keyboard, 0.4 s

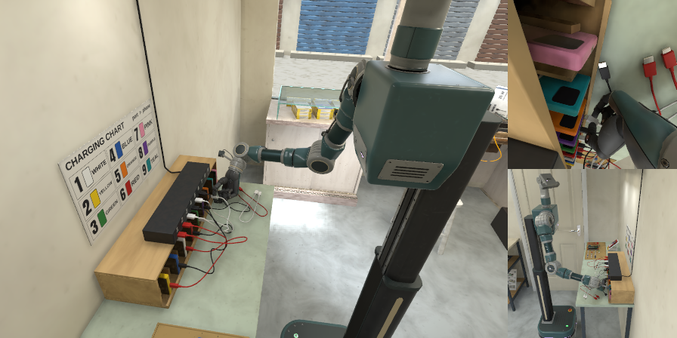R -135 679 848, -57 8 -82, 11 99 2, 1, tips 17 37 105, 18 61 107, 6 45 63, -10 43 57, -22 42 51. Base. Camera 731, 2 54 84, 100 -3 0

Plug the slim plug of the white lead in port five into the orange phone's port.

> a5 f1 w2 x1
